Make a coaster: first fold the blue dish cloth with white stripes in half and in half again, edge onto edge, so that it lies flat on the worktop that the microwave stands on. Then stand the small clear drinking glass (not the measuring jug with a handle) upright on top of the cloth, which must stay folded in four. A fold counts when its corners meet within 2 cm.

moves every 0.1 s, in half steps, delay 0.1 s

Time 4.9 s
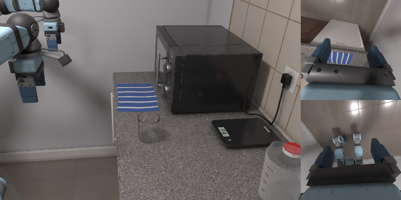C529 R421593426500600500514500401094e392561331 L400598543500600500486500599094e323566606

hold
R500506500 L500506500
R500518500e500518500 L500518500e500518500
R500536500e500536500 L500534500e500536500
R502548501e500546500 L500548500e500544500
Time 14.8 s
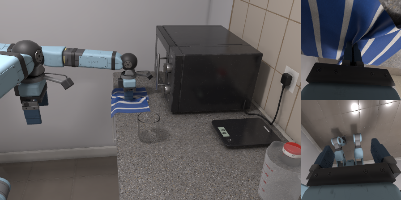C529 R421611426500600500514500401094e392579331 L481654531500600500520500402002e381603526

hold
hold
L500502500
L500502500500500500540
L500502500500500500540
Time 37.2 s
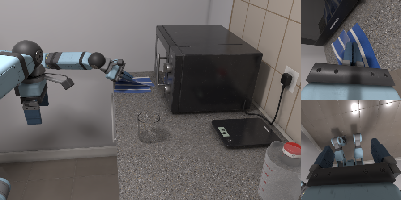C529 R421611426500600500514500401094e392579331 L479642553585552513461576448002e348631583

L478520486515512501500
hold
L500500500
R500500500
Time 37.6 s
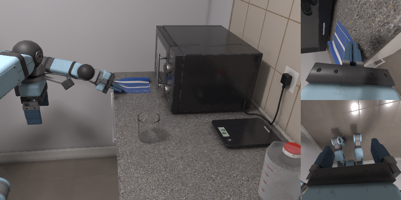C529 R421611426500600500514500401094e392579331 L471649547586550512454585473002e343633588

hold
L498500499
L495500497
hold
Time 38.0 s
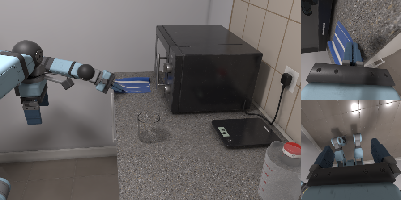C529 R421611426500600500514500401094e392579331 L471649547586550512454585473002e343633587

L498500499
hold
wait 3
L500496500500500500510
L500494500500500500508
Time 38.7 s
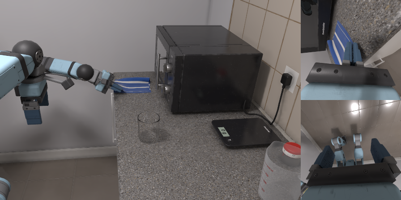C529 R421611426500600500514500401094e392579331 L470649547586550512455585473002e342633588

hold
L501500498
L502500488
L503500477
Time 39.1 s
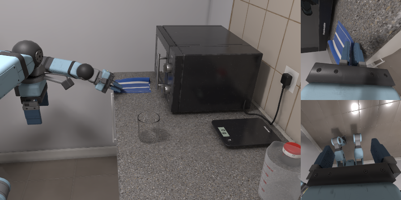C529 R421611426500600500514500401094e392579331 L471649547586550512455585473010e342633588

L504498471
L505494469500498500500
L503486472494492503500
L503478481488488505500
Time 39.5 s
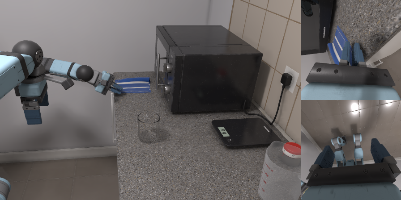C529 R421611426500600500514500401094e392579331 L471648541586550513455585472010e345633585

L501482489490492502500
hold
hold
hold
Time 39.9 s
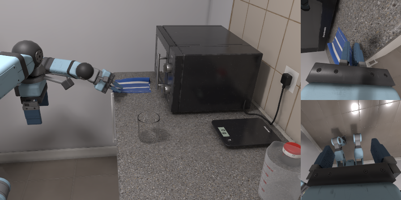C529 R421611426500600500514500401094e392579331 L472645538584552514455582464010e348633583

L513486518482484500500
L529470540462466500500
L539466555448456500500
L545470565442450499500
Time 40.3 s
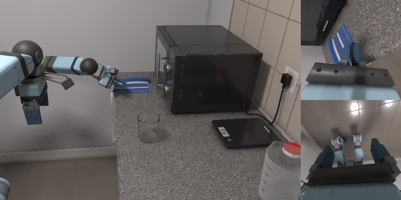C529 R421611426500600500514500401094e392579331 L476641544581556518463572442010e350633581

L549484569440448498500
L550496572439448499500
L554502574439448499500
L555502575442450499500
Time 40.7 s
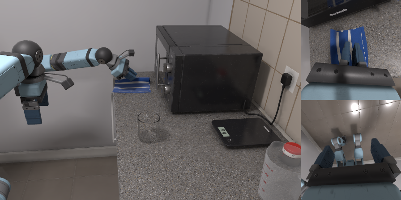C529 R421611426500600500514500401094e392579331 L487638560573566520494535407010e357632572

L547508568451456499500
L540512557462464498500
L527520544479480498500
L514526533494494499500
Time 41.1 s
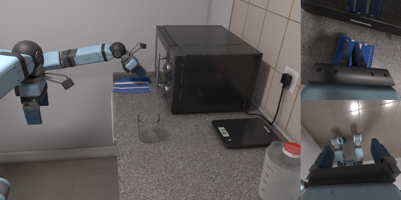C529 R421611426500600500514500401094e392579331 L498640573567572517523501403010e367624561

L505530525
L501530519
L499530515
L497530514
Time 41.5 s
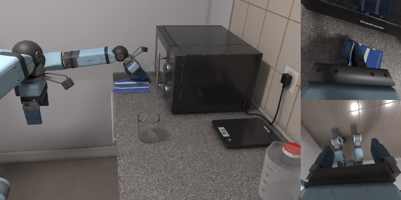C529 R421611426500600500514500401094e392579331 L499647578567572517524500403010e369622558

L497524510
L500514504
hold
hold
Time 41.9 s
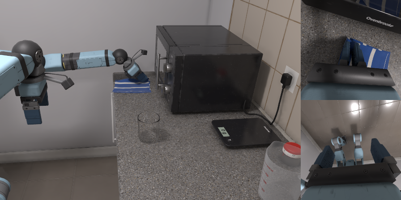C529 R421611426500600500514500401094e392579331 L498650580567572517524500403010e369624558

hold
L497488501
L494470499499498502500
L486458488496490503500
L476462481495484504500
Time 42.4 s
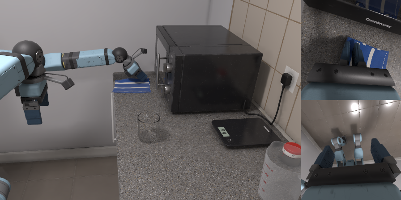C529 R421611426500600500514500401094e392579331 L498647580567572517525500403010e368623559

L483478489497488505500
L495494497
hold
L500502500
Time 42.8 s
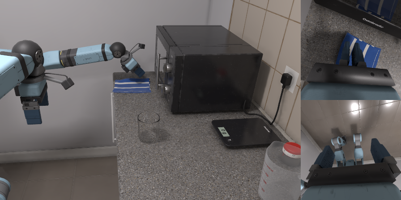C529 R421611426500600500514500401094e392579331 L495642578563575521532499405010e367623562

L499502497498500504540
L490504485494502520540
L477508474489506537540
L471508469485506546540
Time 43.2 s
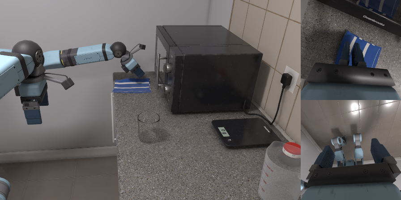C529 R421611426500600500514500401094e392579331 L494643576558579519532499405013e368622560

L472508472485506546531
L476512481490504531500
L481520490497502514500
L486534504499500506500
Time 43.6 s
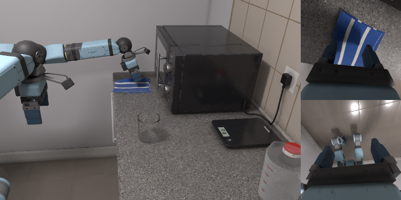C529 R421611426500600500514500401094e392579331 L488645570532594509528499404066e374611550

L493538512
L500526509
L501514503
hold
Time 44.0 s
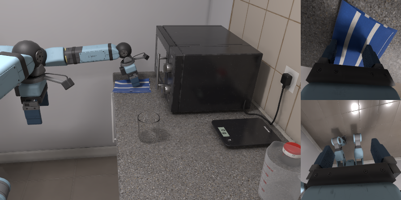C529 R421611426500600500514500401094e392579331 L486652572529595508528500404066e374614551

hold
hold
hold
hold
L500488500
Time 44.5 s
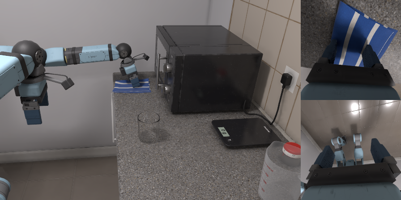C529 R421611426500600500514500401094e392579331 L486652572530595508528500404066e374614551

L496474498500496500500
L491468491502470496500
L484474483505440496500
L478486473505420496500
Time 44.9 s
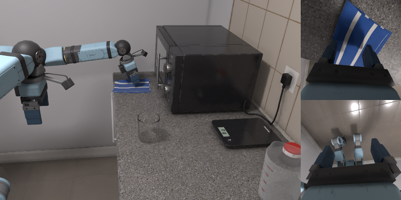C529 R421611426500600500514500401094e392579331 L484647570529595514543500410066e372615554

L474498468506414494500e494514506
L477512470503430495500e496508503
L483520477502452496500e499508497
L489524487501476498500
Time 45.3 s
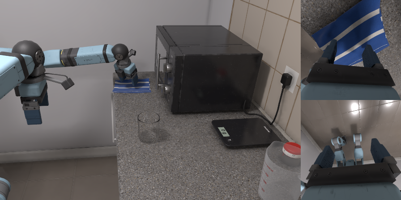C529 R421611426500600500514500401094e392579331 L479647564520593531585500447066e371618555

L496524495500492500500
L500520500
L501512498
L500506500
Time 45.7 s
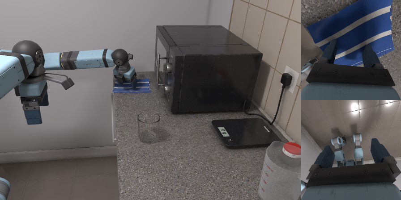C529 R421611426500600500514500401094e392579331 L478652563518593533589499454066e371621555

hold
L503506504500504500500
L502506508500508500500
L502506510500510500500
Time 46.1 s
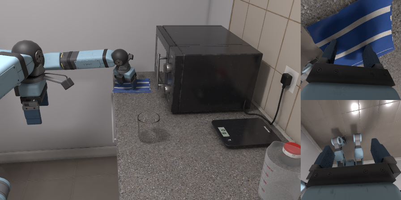C529 R421611426500600500514500401094e392579331 L478652563519593533588500452066e371621555

L502506510500510500500
L502506510
hold
L501506503500502500500
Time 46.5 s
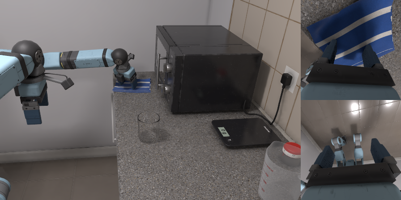C529 R421611426500600500514500401094e392579331 L479652565520593532585500447066e370621556

hold
hold
L501506512500510500500
L500506521500520500500
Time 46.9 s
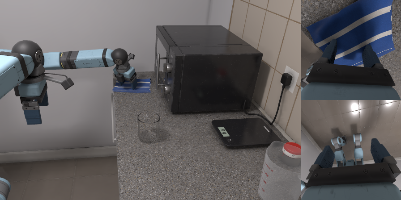C529 R421611426500600500514500401094e392579331 L479652565521593532584500446066e370621556

L501506528500530500500
L501506532500536500500
L498506538500540500500
L498506538499542502500
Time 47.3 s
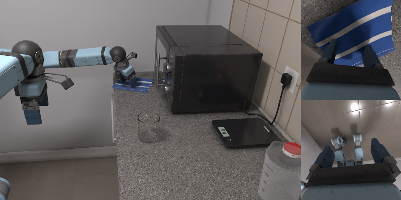C529 R421611426500600500514500401094e392579331 L479652571528593526569500427066e367622561

L497506539500544500500
L495504538500546500500
L492506541500546500500
L491506538500546500500
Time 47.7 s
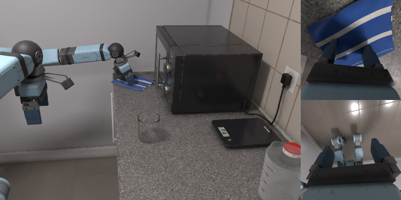C529 R421611426500600500514500401094e392579331 L478652579534593515540500409066e364622568

L488504539500548500500
L489506537500548500500
L487506538500544500500
L486504535500542500500
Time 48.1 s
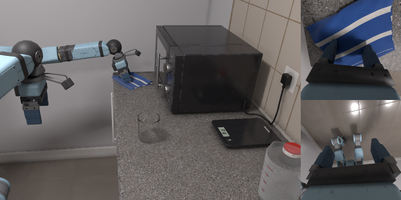C529 R421611426500600500514500401094e392579331 L476652587537593502506500400066e360621573

L487504534500542500500
L488506532500540500500
L488504527500534500500
L490504524500528500500
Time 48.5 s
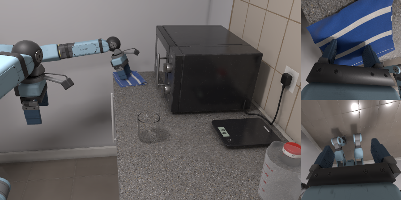C529 R421611426500600500514500401094e392579331 L473652593536593491476500403066e359619575

L492506519500522500500
L495506513500516500500
L497504510500510500500
hold
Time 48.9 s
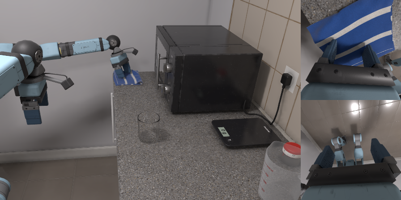C529 R421611426500600500514500401094e392579331 L471652597534593486461500408066e360617574

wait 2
L500506504
L499506506
L499506506
L499502506498498499500
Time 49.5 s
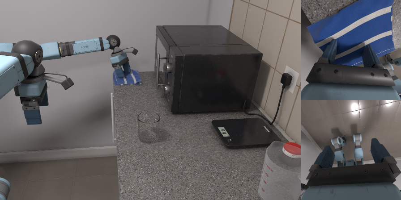C529 R421611426500600500514500401094e392579331 L471652597534593485461500408066e360617574

L496484503491492495500
L492464502482486491500
L482454504470476484500e456530540
L471458507459464478500
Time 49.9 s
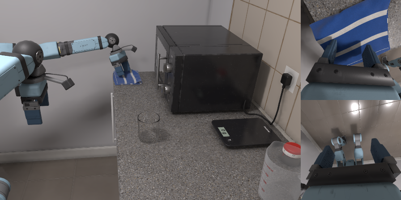C529 R421611426500600500514500401094e392579331 L470648598539590481466495406066e357618578

L468470510451456474500
L468478513443454470500
L466482513442452469500
L463486514442450469500
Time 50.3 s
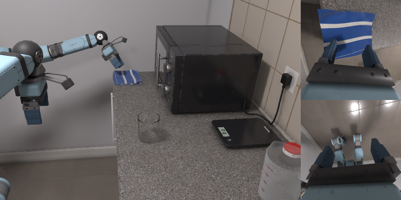C529 R421611426500600500514500401094e392579331 L464641600562571467492464407066e341631589

L464494517442452469500
L465502520442452469500e418578506
L465512522442452469500
L466520525443450467500
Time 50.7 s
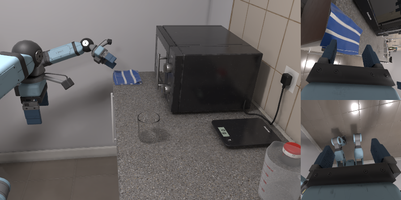C529 R421611426500600500514500401094e392579331 L456639604587540471511426433066e322648594

L468526526444450468500
L472532526443452470500e453570464
L480538525449458473500e476574447
L489544521459464478500
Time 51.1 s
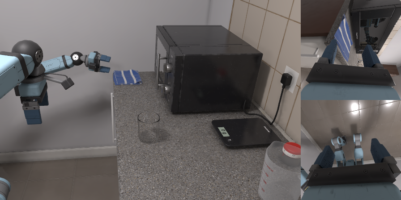C529 R421611426500600500514500401094e392579331 L449644610599511495509403476066e308663590

L504542518474476486500
L515536510487486491500
L512522507
R500500500 L504508500498498499500
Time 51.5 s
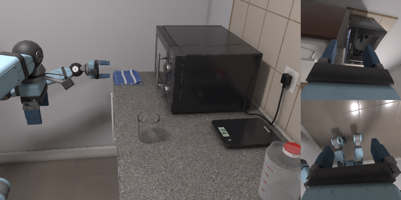C529 R421611426500600500514500401094e392579331 L449652614599500513500400499066e309674579

L500500500
hold
L502500501500500500464
L509500505
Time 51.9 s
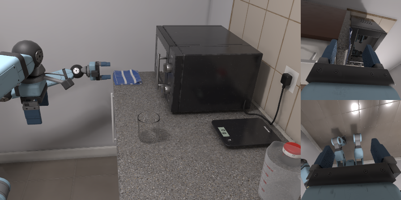C529 R421611426500600500514500401094e392579331 L449653614599500514500400500066e310675578

L519500508
L531500510499498502500
L539502507
L540502505500500500500
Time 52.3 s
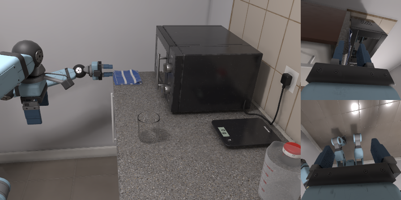C529 R421611426500600500514500401094e392579331 L454653615599500515500400500030e314672578

L537500506
L528500506
L520500504e517484507
L511500501e508490506
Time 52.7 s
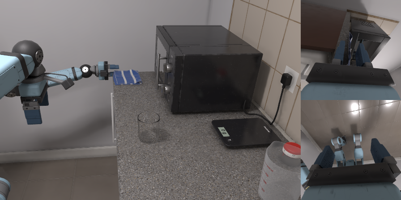C529 R421611426500600500514500401094e392579331 L462654616599500514500400500030e322667579

hold
hold
L500502500
hold
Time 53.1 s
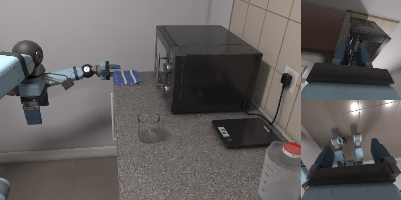C529 R421611426500600500514500401094e392579331 L463654616599500514500400500030e323666580

hold
L501498498500500500497
L500498496
L500500496500500500497
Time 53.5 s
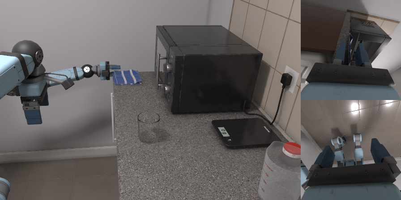C529 R421611426500600500514500401094e392579331 L463654616599500514500400500027e323666580

hold
L500502500500500500497
hold
L500500500500500500497
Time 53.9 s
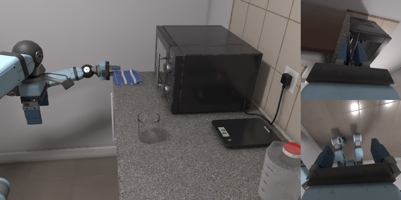C529 R421611426500600500514500401094e392579331 L463654616599500514500400500021e323666579

hold
L500500500500500500497
hold
L500500500500500500497
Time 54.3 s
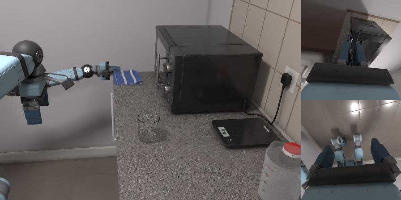C529 R421611426500600500514500401094e392579331 L463654616599500514500400500015e323666579

hold
L500500500500500500497
hold
L500500500500500500497
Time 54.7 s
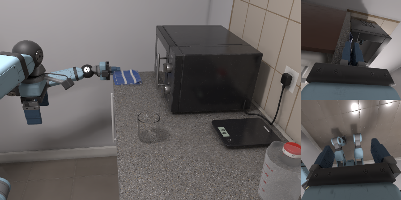C529 R421611426500600500514500401094e392579331 L463654616599500514500400500008e323666580

hold
hold
L503486499514500512500
L507470499532502529500
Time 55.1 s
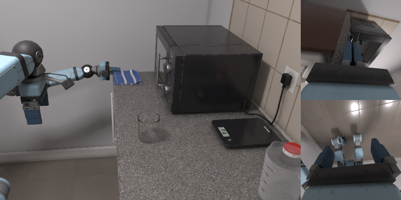C529 R421611426500600500514500401094e392579331 L463654616599501514502400498003e323666580

L516454486553510546500
L524444472569516562500
L533446463579524565500
L541452456582534559500
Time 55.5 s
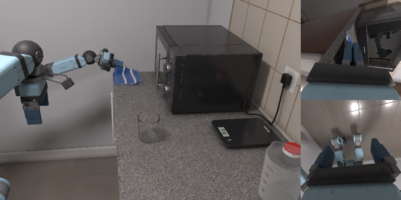C529 R421611426500600500514500401094e392579331 L468643611594532513534418453003e328657583

L546464447583544553500
L547474437581550543500
L544484430583556531500
L537492427584560520500
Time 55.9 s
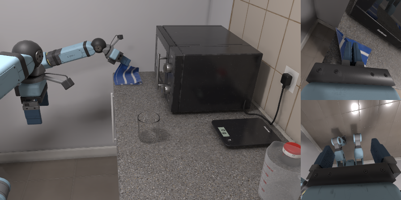C529 R421611426500600500514500401094e392579331 L478636599582556512528479406003e342638586

L524504425586560514500
L512514422587560510500
L495524425588560508500
L479536430588558508500
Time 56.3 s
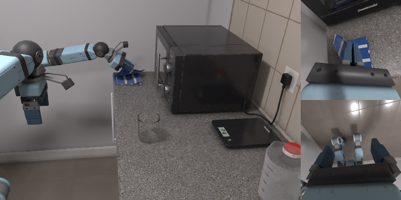C529 R421611426500600500514500401094e392579331 L482637582583555512482546413003e346632585

L460550438589556507500
L453558448583552506500
L468540471550532504500
hold
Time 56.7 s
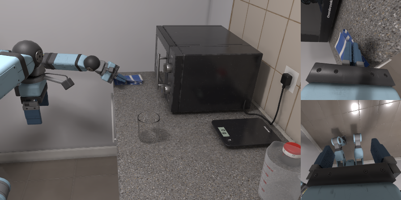C529 R421611426500600500514500401094e392579331 L473648569586550513455584470003e338632591

L498500499
L500500500
hold
hold
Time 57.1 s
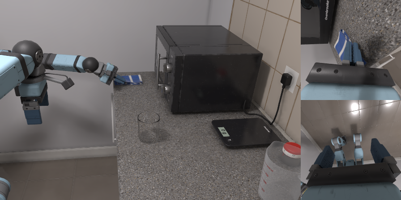C529 R421611426500600500514500401094e392579331 L472649569586550512455585472003e337632592

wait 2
L500498500500500500508
L500496500
L500496500
L501498498
